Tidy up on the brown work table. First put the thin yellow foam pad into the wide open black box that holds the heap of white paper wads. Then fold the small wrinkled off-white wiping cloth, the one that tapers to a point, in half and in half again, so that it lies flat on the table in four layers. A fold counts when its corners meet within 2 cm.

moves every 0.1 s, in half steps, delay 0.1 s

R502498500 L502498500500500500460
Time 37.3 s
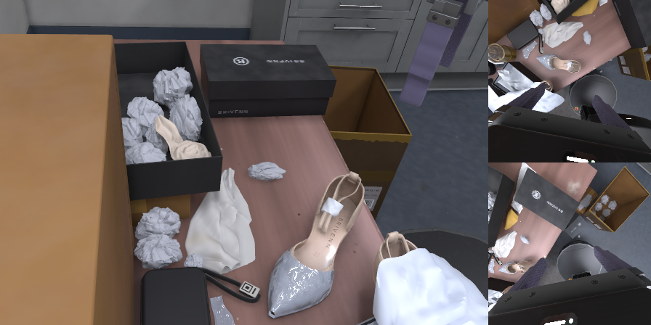C542 R573559461500600500557500582110e657482466 L560567367500600500557500582110e638479342

L493508511500496504460
L477524529501488508460
L461538545502480514500
R502500502 L448548558504476520460
L443554565505474522464
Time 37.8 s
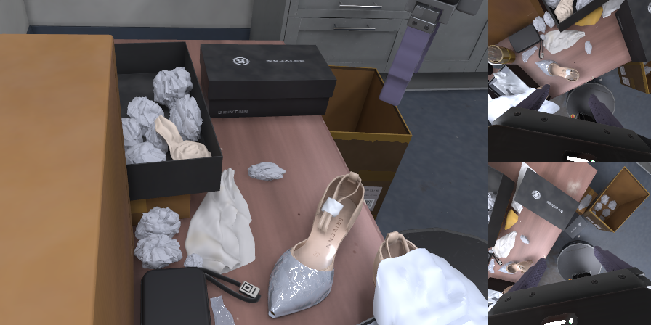C542 R573559461500600500557500582110e657482466 L550577377489599501543504590078e630477344

L443556565505472522500
L443556565505470522500
L441554565505472522500
L441554565505472524500
L443554567505472524500
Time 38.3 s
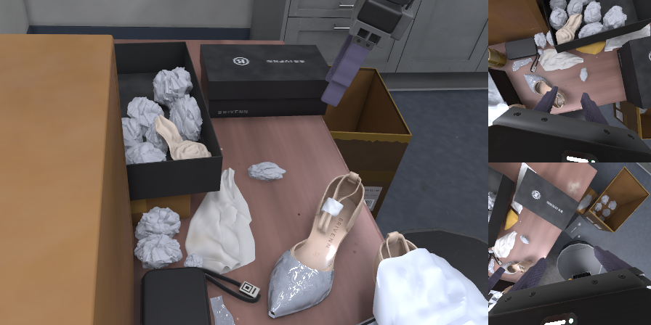C542 R573559461500600500557500582110e657482466 L535592393473596498519507598055e608479350

L444554569506472521500
L442554569507472523500
L443554565505472524500
L445552561505472524500
L448546552505472524500
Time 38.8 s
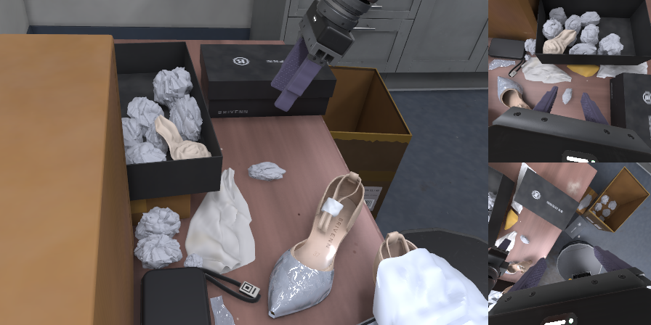C542 R573559461500600500557500582110e657482466 L518609412455589491488504599055e582490362

L457540543505472524500
L458542535502478518500
L453550530501490510500
L452560520
L452564505
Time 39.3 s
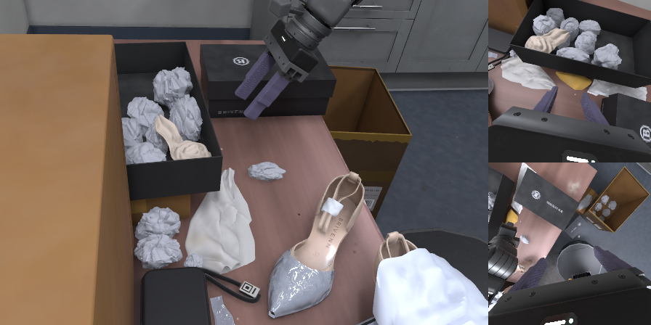C542 R573559461500600500557500582110e657482466 L506622420448584486475500597055e569504376

L457560497
L465550494
L479530492
L493510495
hold
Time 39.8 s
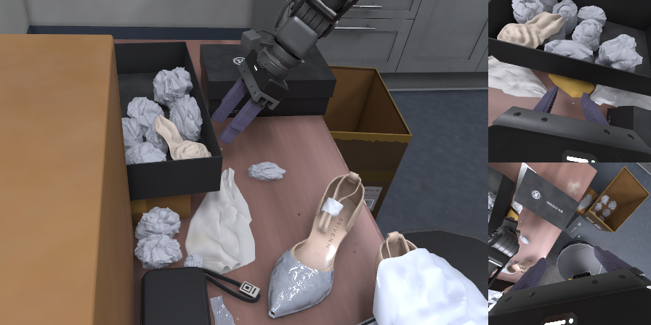C542 R573559461500600500557500582110e657482466 L499633419448584487476500597055e563513379

hold
L500498500
hold
L500502500
L494514497
L485528496e484530500
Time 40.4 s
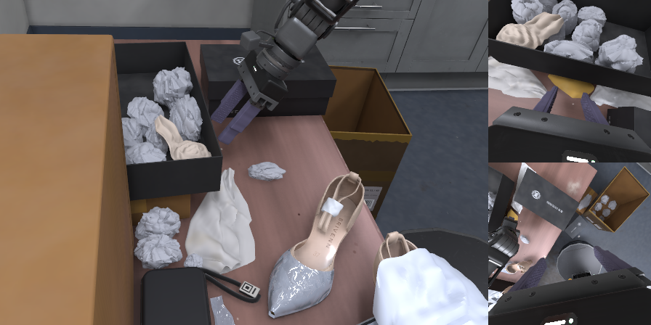C542 R573559461500600500557500582110e657482466 L498634419447584487476500597055e563514380

L481534496
L481534496
L483532494
L483532494
L485528496
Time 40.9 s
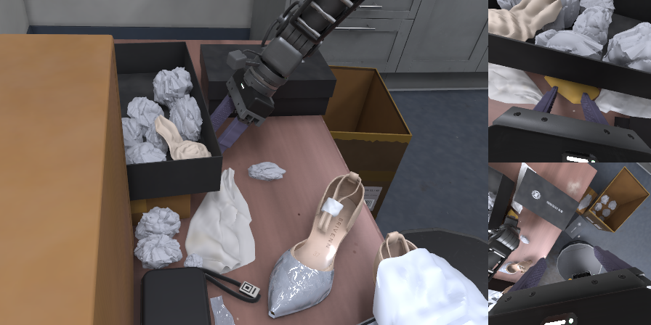C542 R573559461500600500557500582110e657482466 L492645418448584486475500597055e559523381

L488522497
L494510499
L500502500
hold
hold
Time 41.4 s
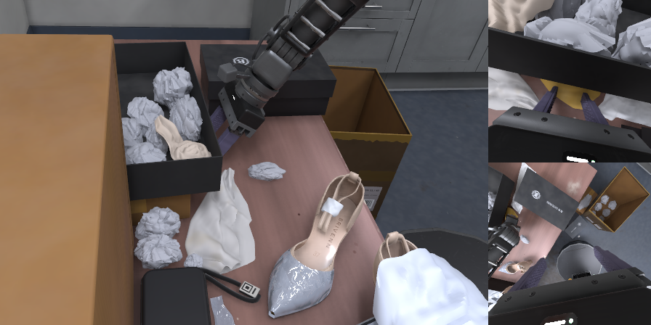C542 R573559461500600500557500582110e657482466 L490648417447584487476500597055e558526381

L502504500
L502508500
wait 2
L502508500500500500490
L502508500500500500490
L502508500500500500490
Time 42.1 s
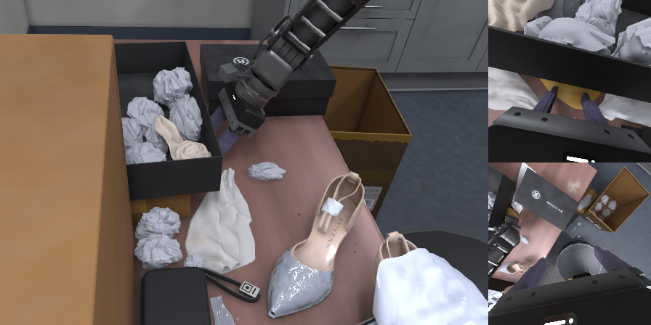C542 R573559461500600500557500582110e657482466 L490648417447583486476500597055e558526382

hold
L502508498500500498490
L504508498500500498490
L504508498500500498490
L504508498500500498490
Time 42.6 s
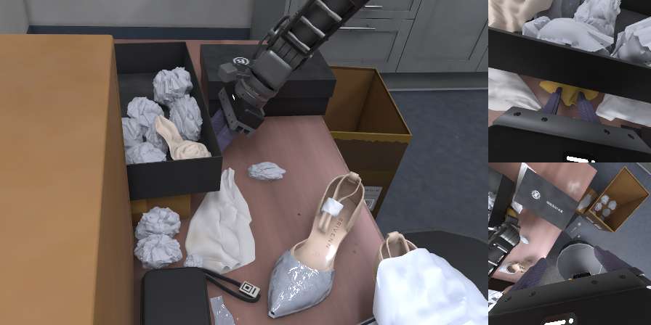C542 R573559461500600500557500582110e657482466 L490648418447584487476500597029e558526382

L504508498502500500490
L504508498500500500490
L504508498500500498490
L504508500500500498491
L506508499500498498493
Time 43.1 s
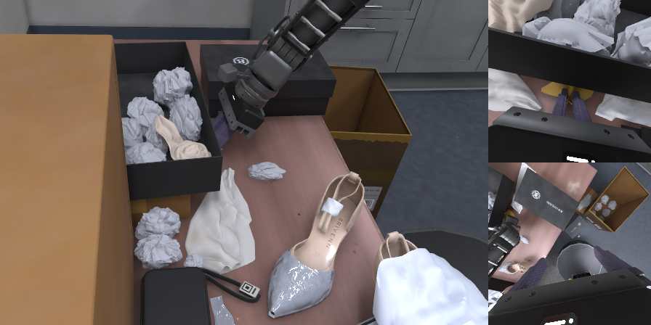C542 R573559461500600500557500582110e657482466 L490648418447583487476500597008e558526382

hold
hold
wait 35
L508506499
L525494503
L545480509
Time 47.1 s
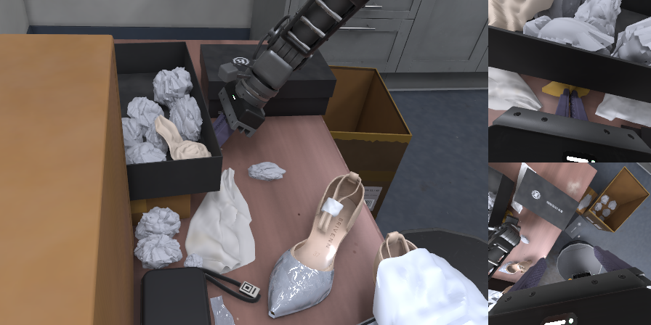C542 R573559461500600500557500582110e657482466 L493647418447584486475500597006e558525382

L552468512
L552462512
L546456513500500500500
L538450514
L525434511500500498500
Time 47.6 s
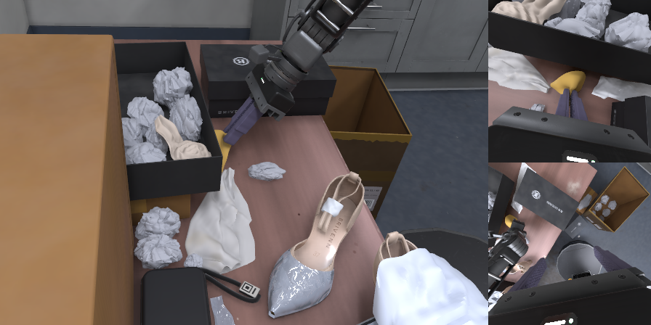C542 R573559461500600500557500582110e657482466 L504637421447584487476500597006e563514381

L516416512500500496500
L507404511500500496500
L503400510502500496500
L497398512e529460471
L490398515502500496500
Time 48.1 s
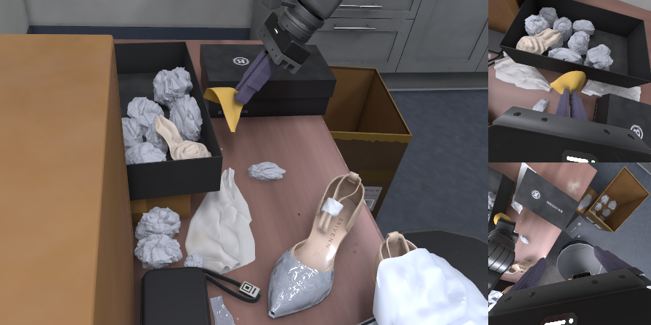C542 R573559461500600500557500582110e657482466 L506609425450586488476499597006e572500374

L472406519504500496500
L453420526508502497500
L431444530514504496500
L413466532520504498500
L405482533522504499500
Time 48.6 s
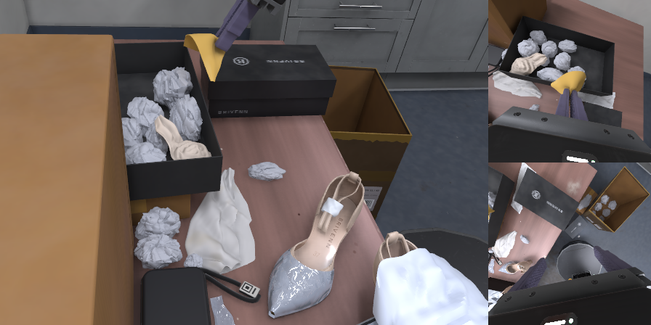C542 R573559461500600500557500582110e657482466 L491593432453588498478490597006e571501372

L403490533522506499500
L405498535522506499500e455568507
L407506533522506501500e453576511
L418526526518504502500e460578519
L436548519512502503500
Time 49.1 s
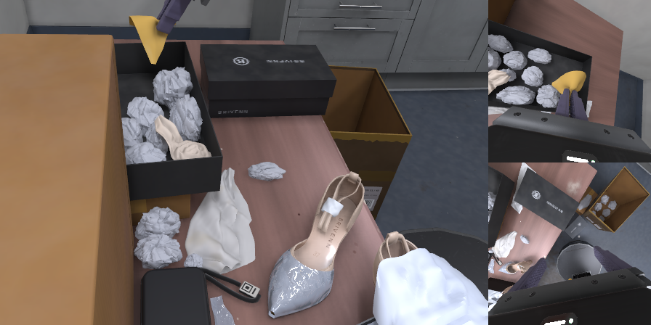C542 R573559461500600500557500582110e657482466 L464596441455587518482472594006e560519375

L461568511506502501500
L478578505
L488582501
L496580498
L498566498
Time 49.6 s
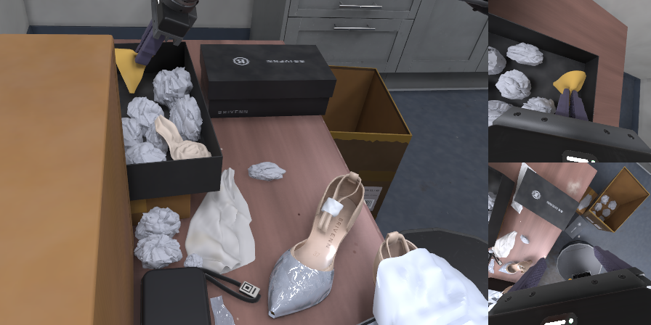C542 R573559461500600500557500582110e657482466 L458616442455587520483470594006e555534380

L500550498
L502526500
L502508500
hold
hold
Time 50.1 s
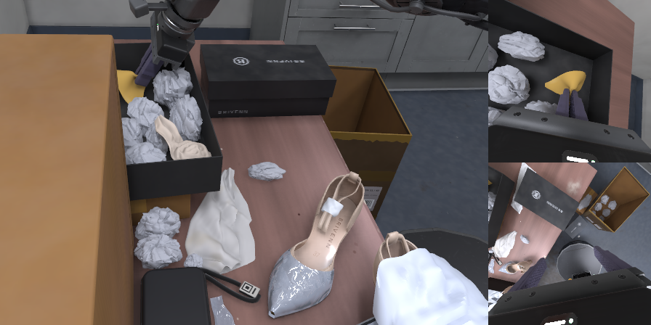C542 R573559461500600500557500582110e657482466 L458623442454587520483470594006e555538381

L502496500
hold
L504494500
L504494500
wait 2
L504498500500500500540
L504496500500500500540
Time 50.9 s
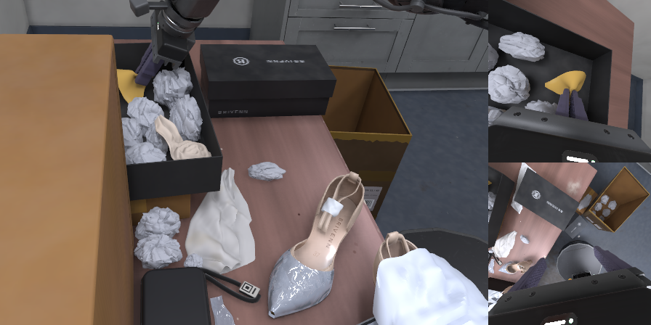C542 R573559461500600500557500582110e657482466 L458622442454587520483470594006e555537381

L502496500500500502540
L502498502500500502540
L502498500500500500540
L502496500500500500534
hold
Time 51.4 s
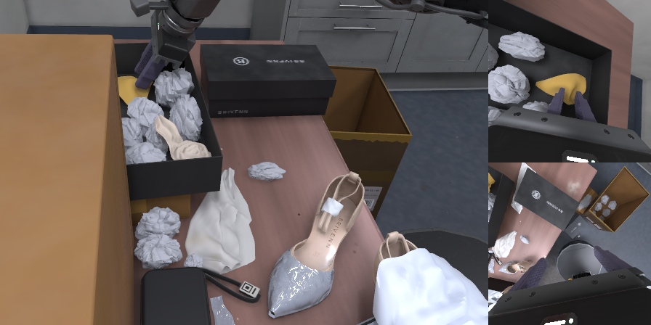C542 R573559461500600500557500582110e657482466 L458622442454587520483470594034e555537381

hold
hold
hold
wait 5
L502496500
L504482500
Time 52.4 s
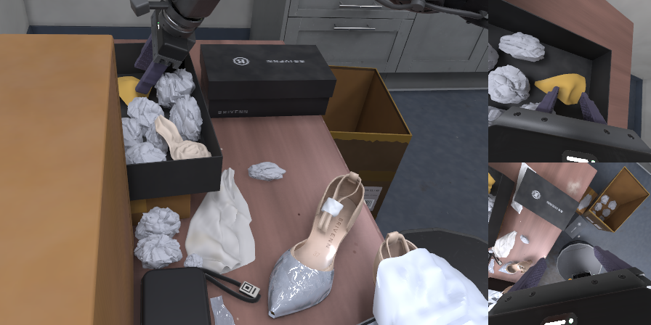C542 R573559461500600500557500582110e657482466 L458622442454587520483470594050e555537381

L508454497
L511426495e504462481
L514410496
L517408488500498498500
L524414477502496496500
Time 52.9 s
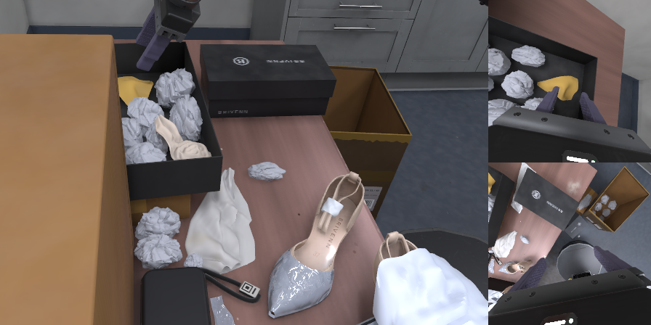C542 R573559461500600500557500582110e657482466 L461601439454587519482470594050e557525376

L531434458501490494500
L539460439503478488500
L544482425506468483500
L547492416506466481500
L550494410506466481500
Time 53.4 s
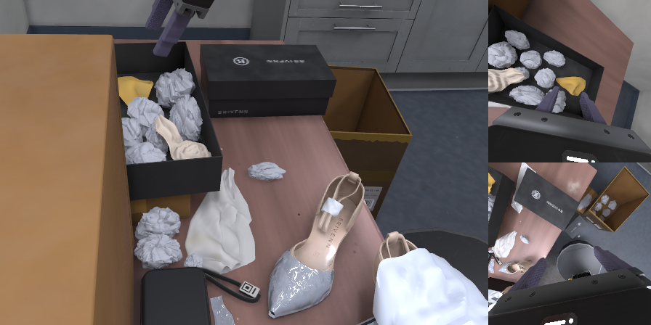C542 R573559461500600500557500582110e657482466 L472593421461591513456469585050e564511364

L552494409506468481500e527466451
L552496409504468481500e527472453
L552498409504466481500
L552498409506466479500
L552498409506466479500
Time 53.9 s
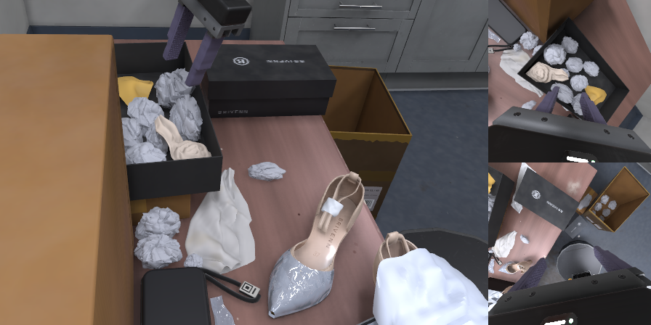C542 R573559461500600500557500582110e657482466 L484593398472596508431474567050e573501352

L552500409506466481500
L552500409506466481500
L552500409506466481500
L550500410506468481500
L547508416506468481500
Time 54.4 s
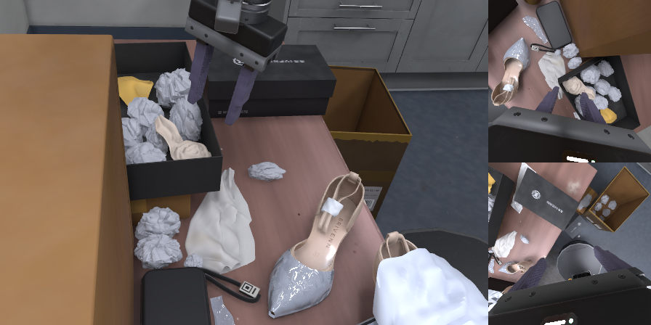C542 R573559461500600500557500582110e657482466 L499593371488599508408486537050e582495344

L540518429506468481500e507504475
L532540444504472483500
L518568460505478489500
L507586477507482493500
L501592490507484493500
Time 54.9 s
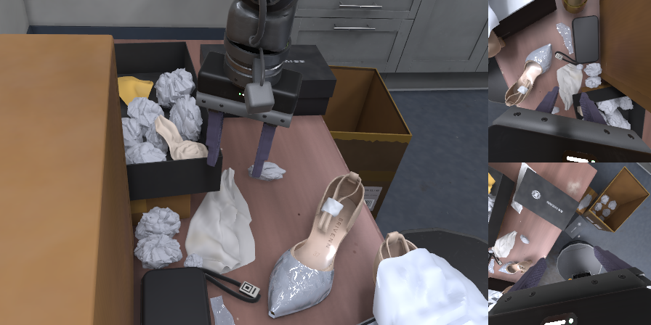C542 R573559461500600500557500582110e657482466 L504608360497599511401495516050e580500339

L498594496506486495500
L496594496506488495500
L496586496506488497500e466558484
L496568498504490498500
L498544500502494500500
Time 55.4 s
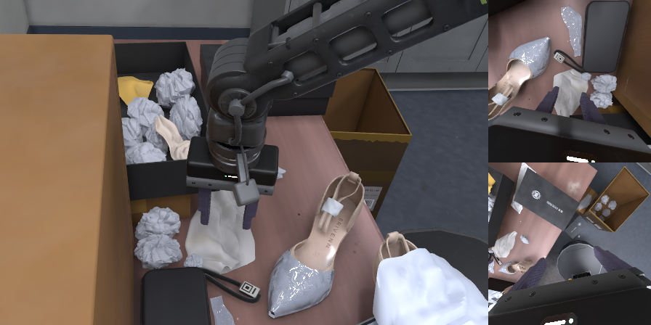C542 R573559461500600500557500582110e657482466 L503632359501599517400500505050e570515335

L500518500
hold
L502496500500500500500
hold
hold
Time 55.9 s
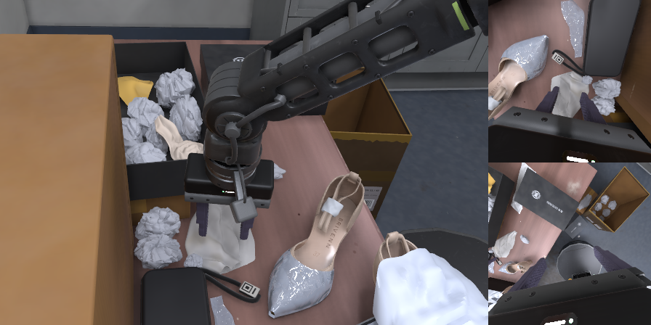C542 R573559461500600500557500582110e657482466 L503635359501599517400500503050e569516335

hold
L502506502502500500540
L500516500502500500540
L500522500502500502540
L500522500502500502540
L500522500502500500540
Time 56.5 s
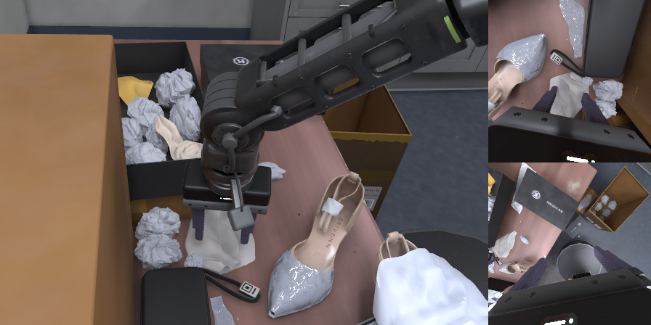C542 R573559461500600500557500582110e657482466 L502639359501598519400500503071e567520334

L500520500502500500537
L500520502502500502500
L500518500502500502500
L500518500
L500518500
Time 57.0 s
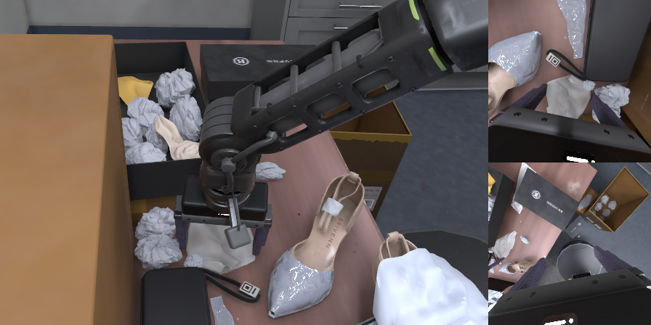C542 R573559461500600500557500582110e657482466 L502645359501598521400500503108e566524334

L500518502
L500516502
L500508500
hold
hold
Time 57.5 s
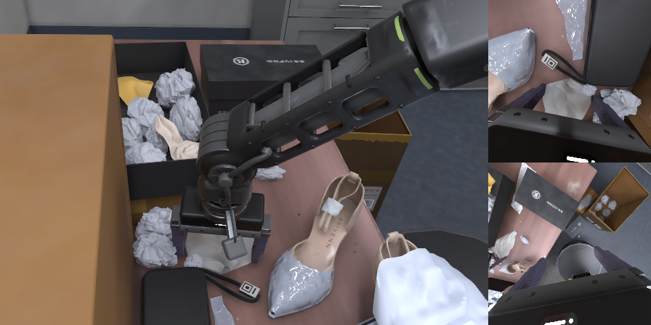C542 R573559461500600500557500582110e657482466 L501649359501598521400500504108e564527334

L502498500500500500490
L502498500500500500490
L502498500500500500490
hold
L502496502500500500490
L502496502500500500490
L502498500500500500490
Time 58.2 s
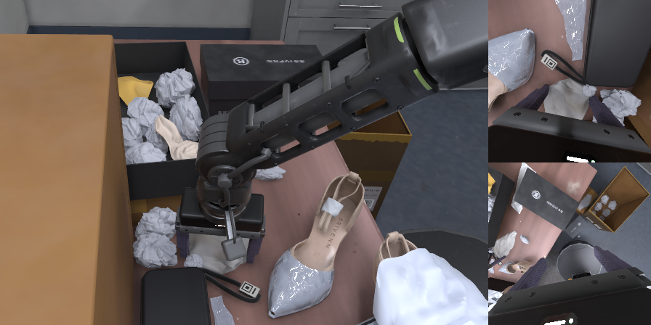C542 R573559461500600500557500582110e657482466 L501649359501598521400500504088e564527334

L502498500500500500490
L502498500500500500490
L502498500500500500490
L502498500500500500490
L502498500500500500490
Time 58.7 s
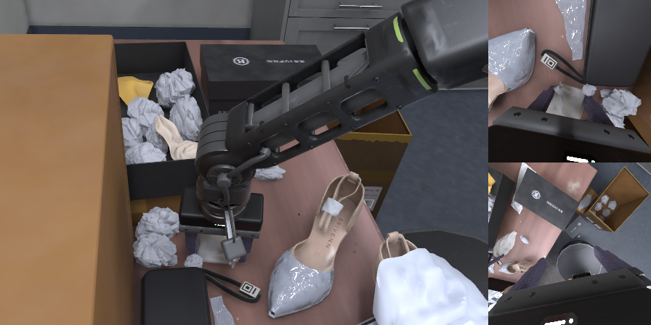C542 R573559461500600500557500582110e657482466 L501649359501598521400500504064e564527334

L502498500500500502490
L502498502500500502490
L502496502500500500490
L502498502500500500490
L502498500500500500490
